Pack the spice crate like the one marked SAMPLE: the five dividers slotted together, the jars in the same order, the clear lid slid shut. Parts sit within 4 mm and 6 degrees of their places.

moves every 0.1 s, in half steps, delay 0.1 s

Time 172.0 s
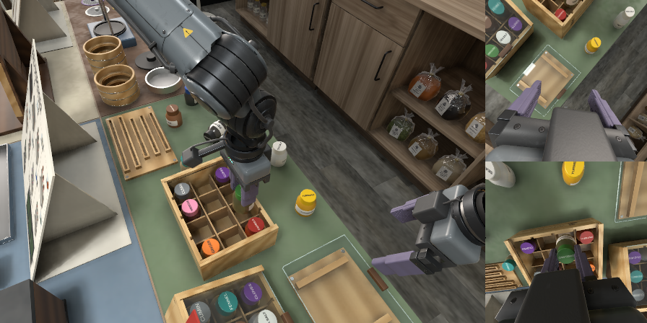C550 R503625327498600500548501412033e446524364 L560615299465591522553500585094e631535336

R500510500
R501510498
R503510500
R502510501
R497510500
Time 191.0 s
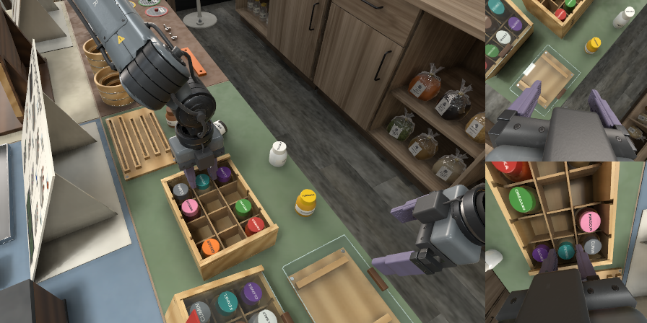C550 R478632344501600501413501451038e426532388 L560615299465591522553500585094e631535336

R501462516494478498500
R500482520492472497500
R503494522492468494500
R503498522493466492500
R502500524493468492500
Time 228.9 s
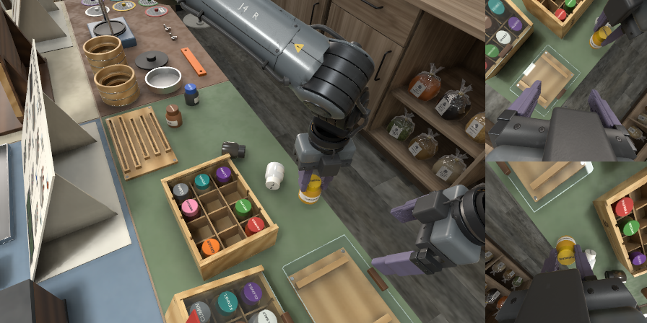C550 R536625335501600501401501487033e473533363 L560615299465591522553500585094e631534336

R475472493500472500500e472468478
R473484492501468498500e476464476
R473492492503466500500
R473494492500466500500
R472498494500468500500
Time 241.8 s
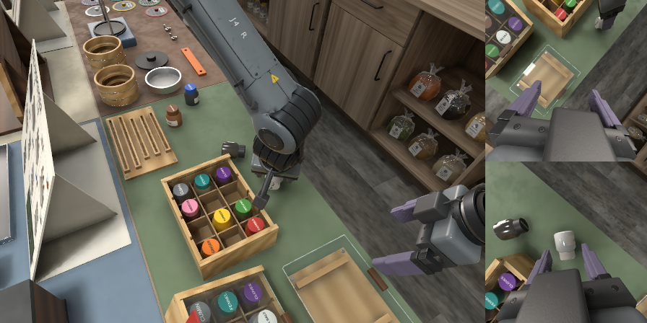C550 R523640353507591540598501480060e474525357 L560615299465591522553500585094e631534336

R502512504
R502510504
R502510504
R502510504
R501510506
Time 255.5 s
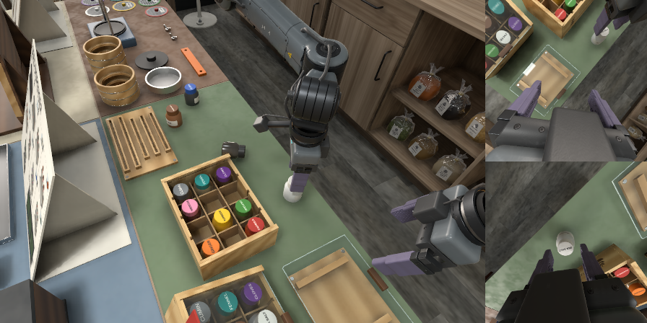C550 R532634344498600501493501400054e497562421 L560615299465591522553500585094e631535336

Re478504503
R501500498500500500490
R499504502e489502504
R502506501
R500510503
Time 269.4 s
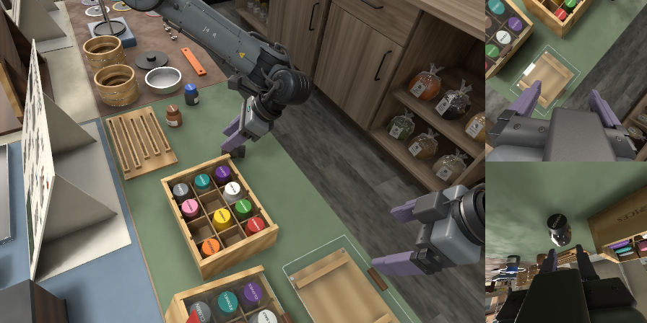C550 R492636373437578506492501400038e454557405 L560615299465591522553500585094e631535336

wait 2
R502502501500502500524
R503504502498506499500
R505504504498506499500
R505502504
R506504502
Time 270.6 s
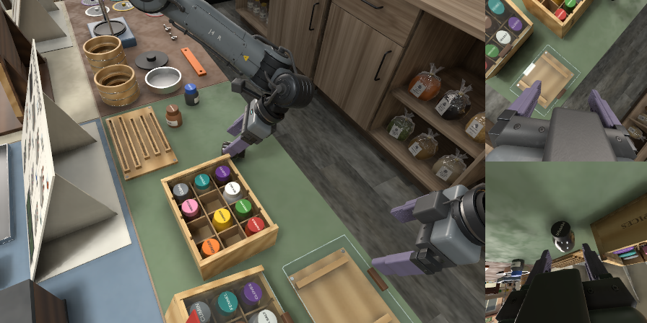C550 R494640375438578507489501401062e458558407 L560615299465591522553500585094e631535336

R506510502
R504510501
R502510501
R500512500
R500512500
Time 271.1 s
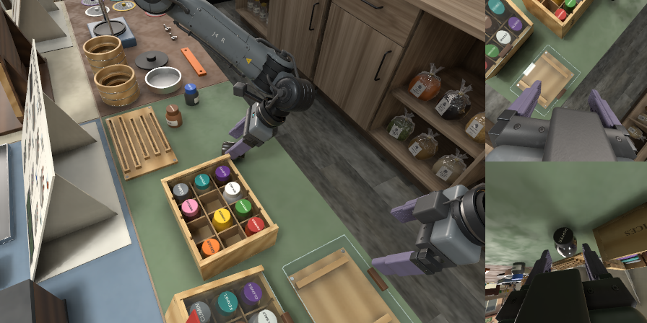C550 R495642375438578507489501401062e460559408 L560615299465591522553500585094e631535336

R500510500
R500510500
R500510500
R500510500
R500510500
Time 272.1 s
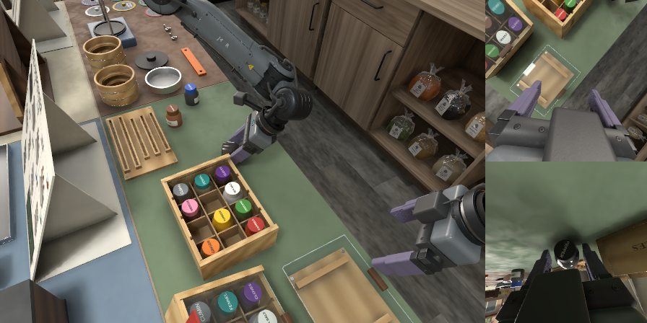C550 R495648375438578507489501401062e464561411 L560615299465591522553500585094e631535336

hold
R500500500500500500496
hold
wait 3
R500500500500500500496
hold
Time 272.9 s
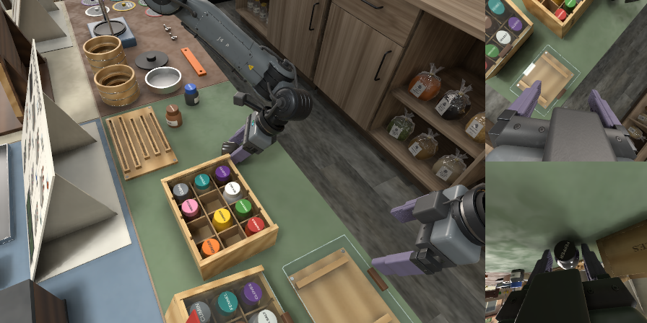C550 R495648375438578507489501401054e464561411 L560615299465591522553500585094e631535336

R500500500500500500496
hold
R500500500500500500496
hold
R500500500500500500496
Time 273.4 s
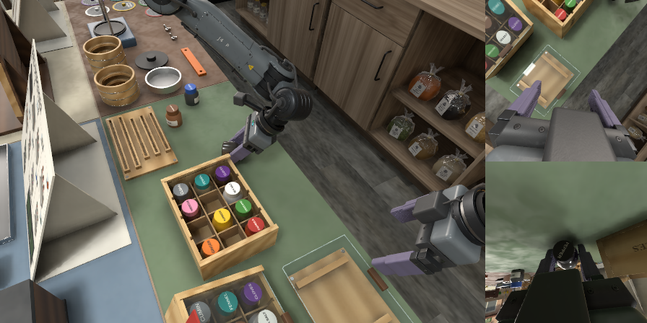C550 R495648375438578507489501401046e464561411 L560615299465591522553500585094e631535336

hold
R500500500500500500496
hold
R500500500500500500496
hold
R500500500500500500505
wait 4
Re491500505
hold
R500500500e487500510
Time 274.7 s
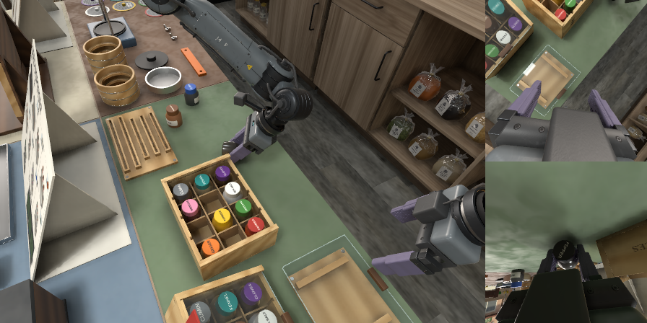C550 R495648375438578507489501401043e463561411 L560615299465591522553500585094e631535336

hold
Re493500509
R500498500
R498492499500502497500
R500486500499502494500
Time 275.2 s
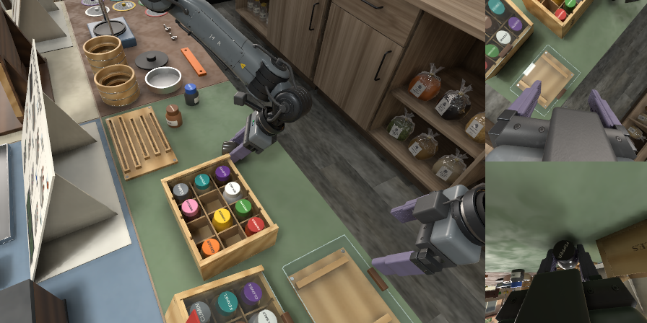C550 R495648375438578507489501401043e461561413 L560615299465591522553500585094e631535336

R502482501500502490500
R503480500498504486500e477498530
R503484500498508480500
R503488500497512478500
R507494501497512475500
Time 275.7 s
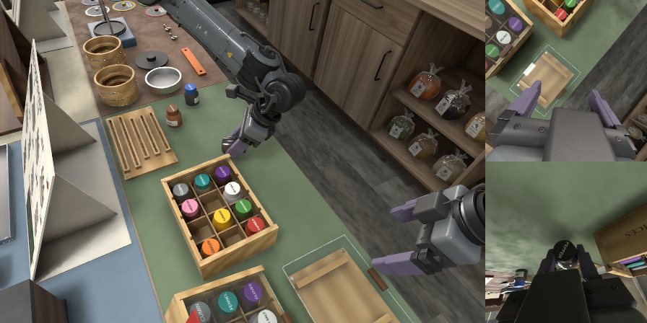C550 R496643375450586509484501401043e455560419 L560615299465591522553500585094e631535336

R508496499494512475500
R508498499494512475500
R508498499494512475500
R509500502491512475500
R507500501491512475500
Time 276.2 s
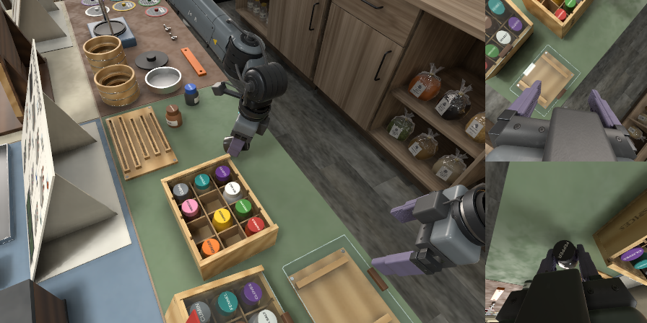C550 R498642375476597508472501404043e456560438 L560615299465591522553500585094e631535336

R507500501491512475500
R508500499491512475500
R510500497490512477500
R508500496490512477500
R507500498490512477500e578488556
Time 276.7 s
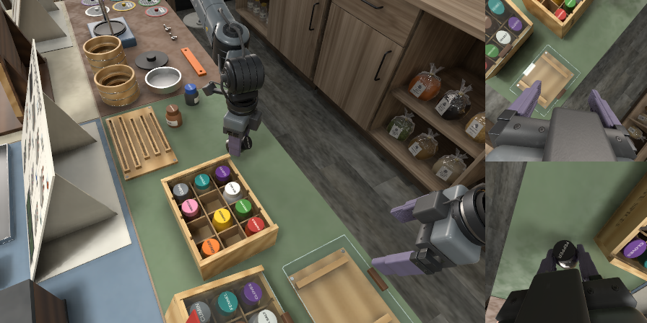C550 R499642374497600502462501407043e465559453 L560615299465591522553500585094e631535336

R507500501490512477500
R508500499489512479500
R505498496488514480500
R505498496487514477500
R507500501487512477500
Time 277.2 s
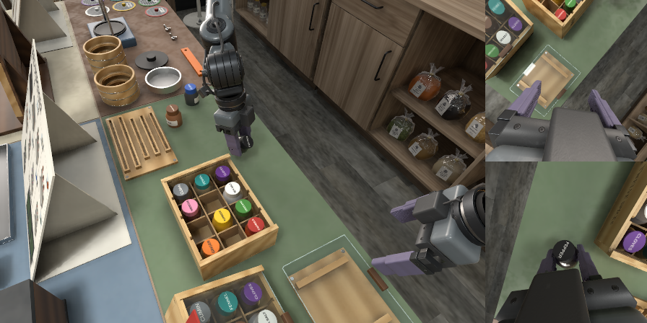C550 R501642374518598491451501413043e488555464 L560615299465591522553500585094e631535336

R507500501486512479500
R506500499486512479500
R507500498486512479500e534496489
R508500499486512479500e509500495
R507500501486512479500
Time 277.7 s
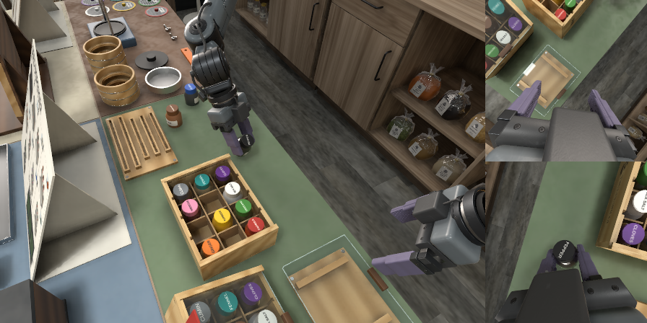C550 R503642374537589473440500420043e505551463 L560615299465591522553500585094e631535336

R506498499483512479500e486502505
R507498498483512479500e474504510
R503500500483512479500
R504502498482512481500
R505504496483512482500
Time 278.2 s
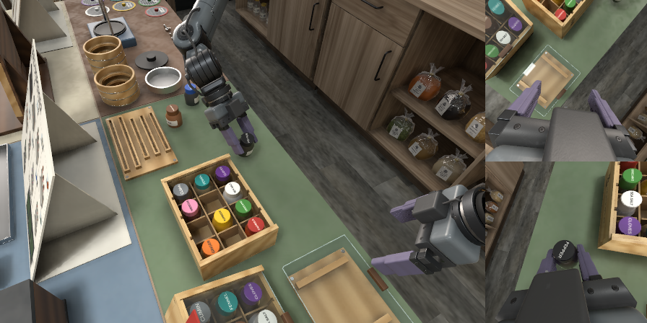C550 R504642374549575455432500427043e501552464 L560615299465591522553500585094e631535336

R502506497484510485500
R498506499485508486500
R500506500490506490500
R500504500494504495500
R500502500497502498500
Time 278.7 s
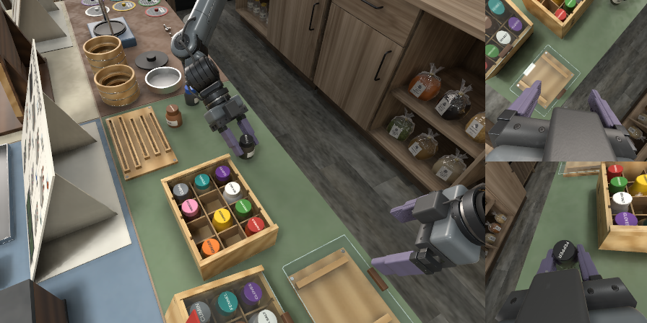C550 R504643374552563443426500432043e499553463 L560615299465591522553500585094e631535336

hold
hold
hold
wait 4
R501504498
R501508498
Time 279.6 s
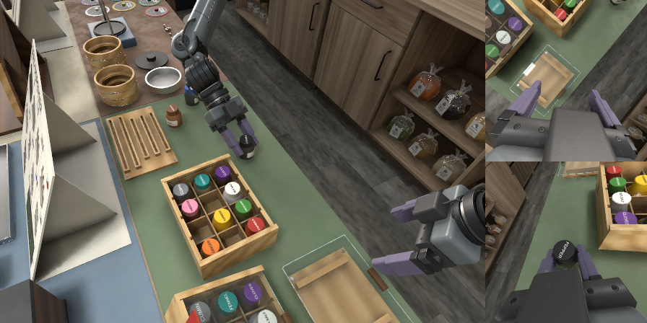C550 R504644374553563443426500432043e499553463 L560615299465591522553500585094e631535336

R500508500
R500506500
R500506500
R500506500
R499506502
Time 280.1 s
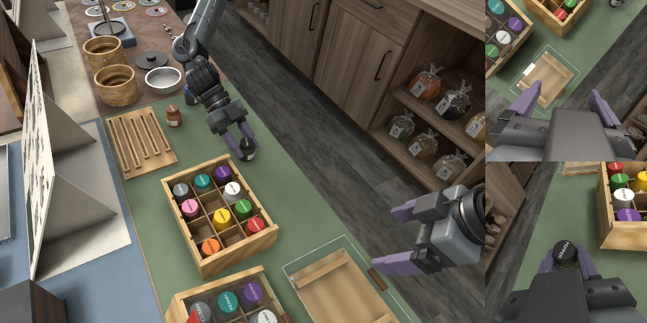C550 R504646374553563443426500432043e498554462 L560615299465591522553500585094e631535336

R499504502
R500500500500500500500
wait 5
R499500502500500500514
R499500502500500500513
hold
R500500500
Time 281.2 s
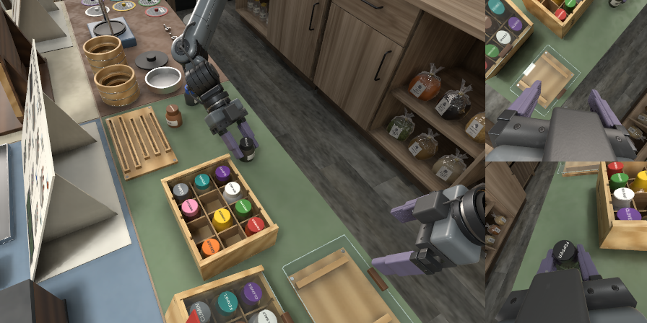C550 R504646374553562443426500432043e498554462 L560615299465591522553500585094e631535336

hold
hold
hold
hold
R500492500505500504500
R500484500509498507500
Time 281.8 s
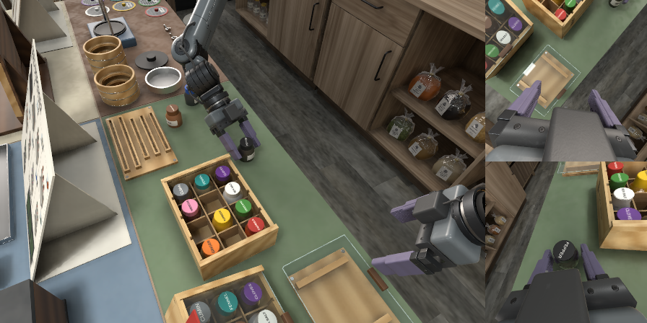C550 R504646374553562443426500432056e498554462 L560615299465591522553500585094e631535336

R500476500511496511500
R498468499513496513500
R500464500516496515500
R500462500518494516500
R503470500517488518500
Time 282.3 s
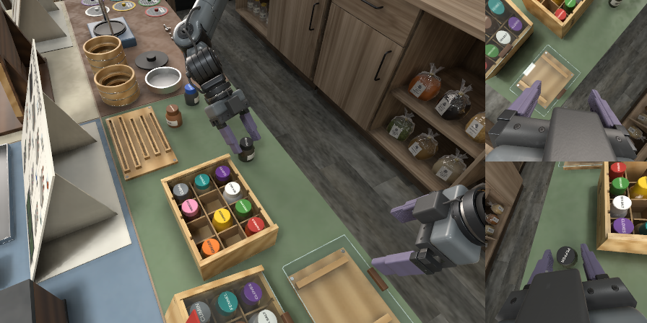C550 R504639374547574452428501430056e503550466 L560615299465591522553500585094e631535336

R502480501515482517500
R499488502513478515500
R499494502513476515500e485512486
R502496501511474516500
R502496501509472515500
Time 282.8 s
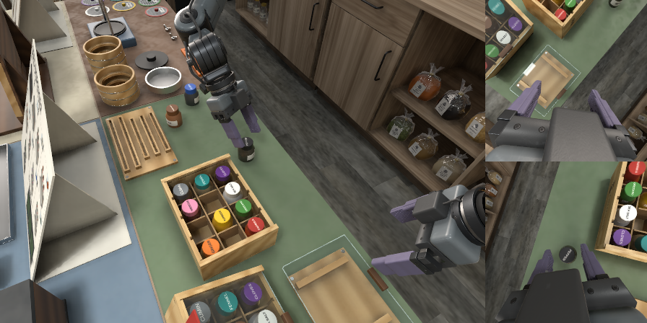C550 R504633374541587471441501419056e502551466 L560615299465591522553500585094e631535336

R499498502509474515500
R499498502508474516500
R502498501508474516500
R500498503508474516500
R500498500505474516500
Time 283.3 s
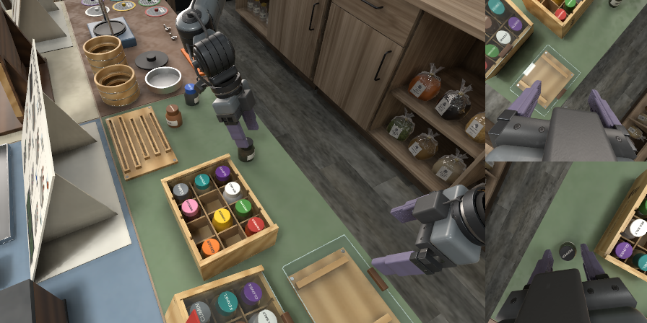C550 R505632374531595490466501406056e493555463 L560615299465591522553500585094e631535336

R500500500505472516500
R500500500503472515500
R500500500503474515500
R500500503502474517500
R499500502502474517500
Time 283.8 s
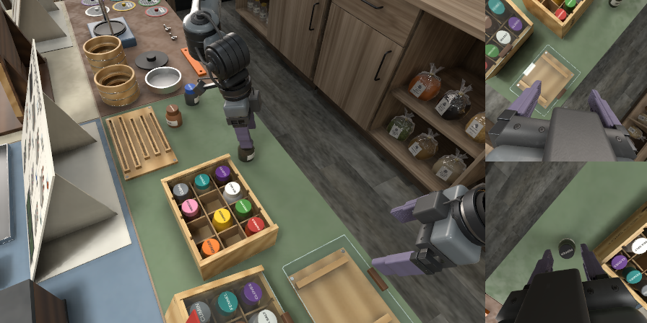C550 R506632374517599500491501400056e478558459 L560615299465591522553500585094e631535336

R499502502501474516500
R502504501498472516500
R499504502499476514500
R498506499499480512500
R501506498499484507500
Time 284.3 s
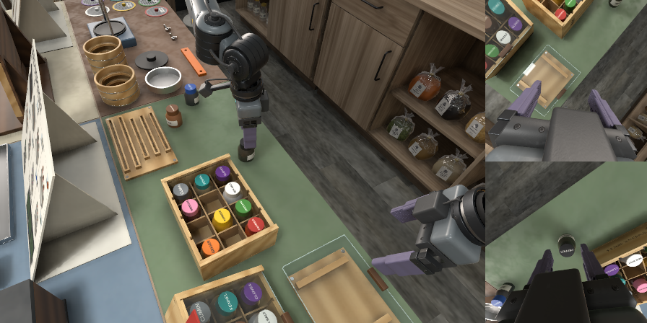C550 R506633374502600501515501401056e463559451 L560615299465591522553500585094e631535336

R500504500499488504500
hold
R500502500500498500500
R500500500
hold
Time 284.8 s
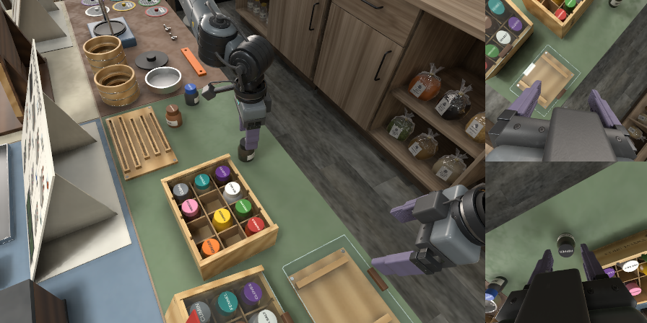C550 R506634374499600501522501403056e460559449 L560615299465591522553500585094e631535336

hold
hold
hold
R502502501499500502496
R502506501499498502500
R499510502
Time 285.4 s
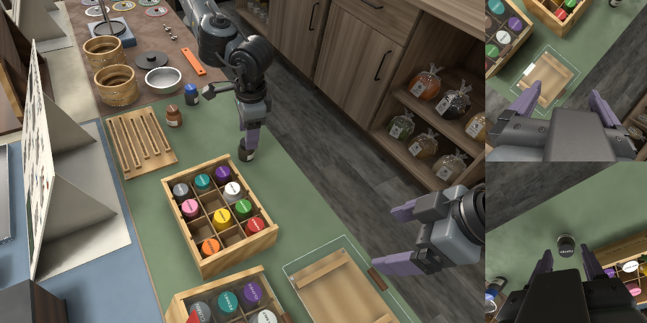C550 R507634375498600501523501403056e460559448 L560615299465591522553500585094e631535336

R500514500
R500520500
R500522500500500500496
R500520500
R500514500500500500497
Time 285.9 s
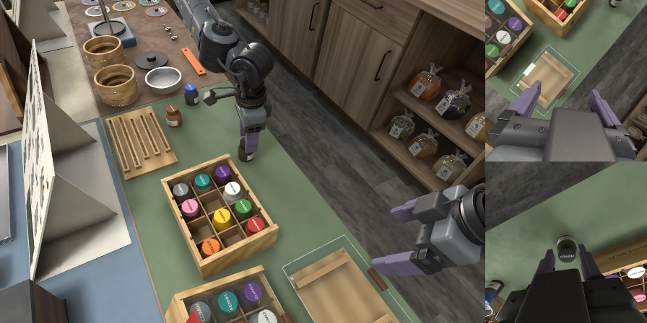C550 R506639375498600501523501403048e456559445 L560615299465591522553500585094e631535336

R500508500
hold
hold
R500500500500500500496
hold
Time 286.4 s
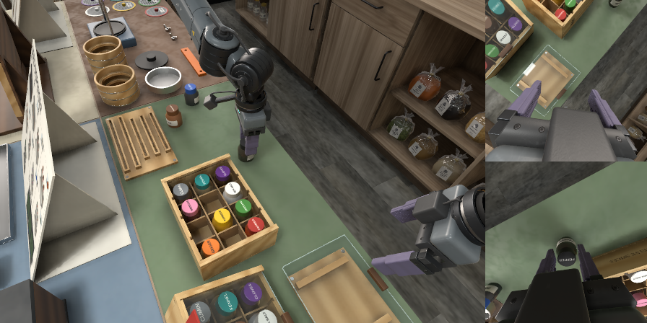C550 R506641375498600501523501403040e456559444 L560615299465591522553500585094e631535336

R500500500500500500496
hold
R500500500500500500496
hold
R500500500500500500496
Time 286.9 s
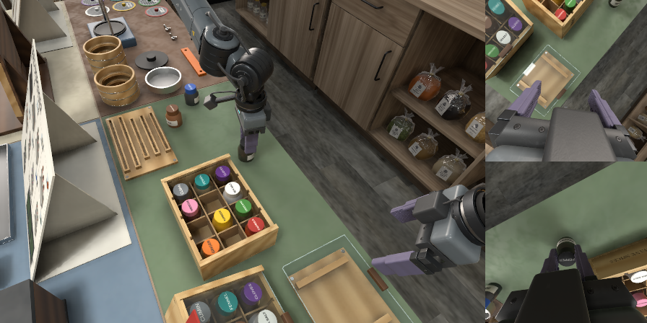C550 R506641375498600501523501403034e456559444 L560615299465591522553500585094e631535336

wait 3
R500490500
R500480500
R501468498
R503460500
R503454500498500499500
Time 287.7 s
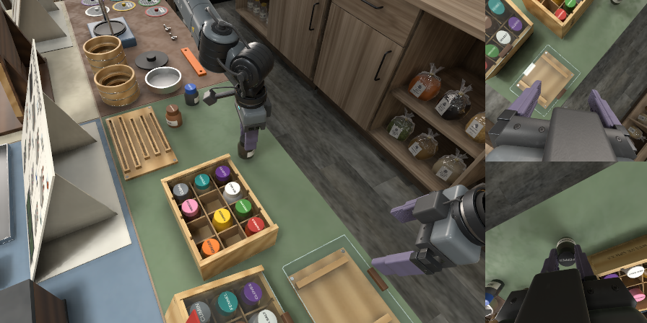C550 R506637375498600501523501403033e458559447 L560615299465591522553500585094e631535336

R500452500
R497452498
R496454492
R493458482500498500500
R488466473500494500500
